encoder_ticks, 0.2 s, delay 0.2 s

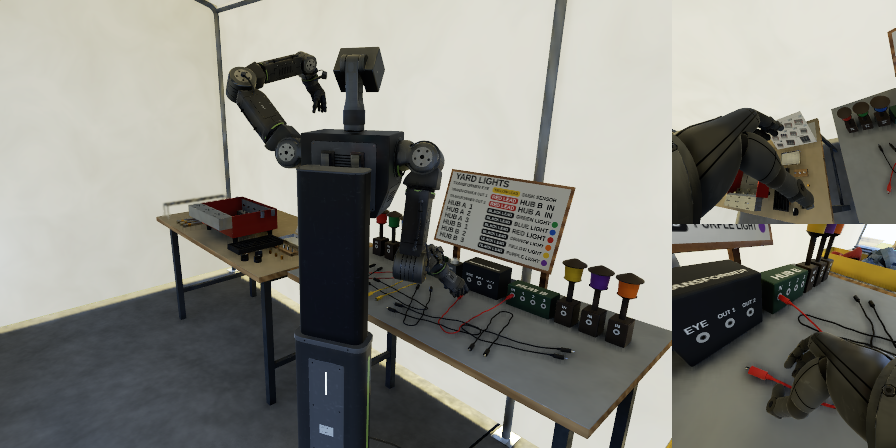R joints -17 -3 0 100 -41 -67 124, 375 -289 858, 52 2 -86, -20 -97 -14, 15, tips 14 20 90, 14 58 92, 5 36 62, -8 33 56, -18 33 50. L joints -8 131 35 97 117 -70 29, 480 306 1501, 0 0 -100, -100 0 0, 81, tips 13 10 103, 18 -89 104, 3 -90 105, -11 -90 102, -24 -88 86. Torso joints 925. Base. Camera -1211 -461 1570, 89 37 -28, 38 -92 0
1851,2019,2045,3183,1586,1288,3459,15,14,20,90,14,58,92,5,36,62,-8,33,56,-18,33,50,1952,3538,2442,3150,3376,1249,2381,81,13,10,103,18,-89,104,3,-90,105,-11,-90,102,-24,-88,86,925,0,0,2048

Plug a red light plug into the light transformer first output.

1886,2047,2018,3142,1569,1264,3481,15,14,20,90,14,59,92,5,36,62,-9,33,55,-17,33,49,1952,3538,2442,3149,3376,1249,2381,81,13,10,103,18,-89,104,3,-90,105,-11,-90,102,-24,-88,86,925,0,0,2048
